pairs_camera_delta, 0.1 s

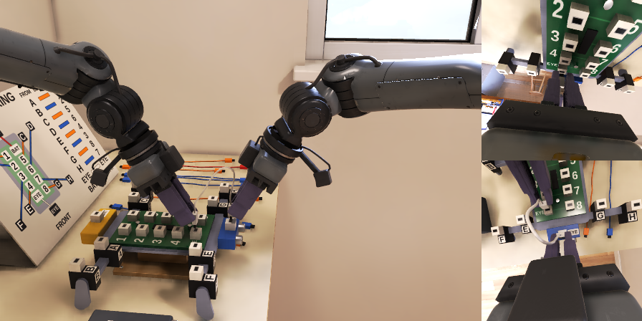R -4 81 812, -50 77 38, 11 -38 92, 13. L -93 92 803, 51 82 28, 11 -38 92, 13. Base. Camera 504, 0 -92 -38

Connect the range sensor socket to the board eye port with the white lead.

R: position x=-1 y=+1 z=+1 grip=-13 | L: position x=-1 y=+1 z=+0 grip=-12
